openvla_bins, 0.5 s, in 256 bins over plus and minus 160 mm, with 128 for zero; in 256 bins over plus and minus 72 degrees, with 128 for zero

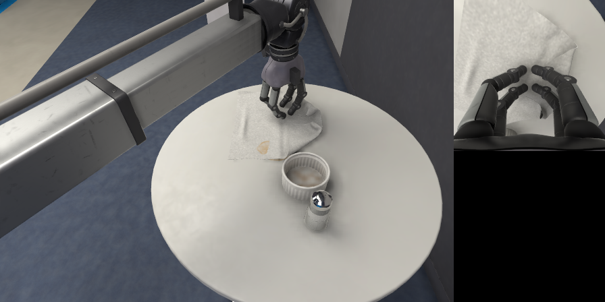R 140 -107 723, 13 65 75, 89 -41 20, 6, tips 19 -11 146, 18 11 147, -18 11 147, -18 -11 146. Camera 492, -10 -67 -74

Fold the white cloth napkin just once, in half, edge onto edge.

139 123 131 128 128 128 86 128 109 128 128 142 128 128 142 128 128 108 127
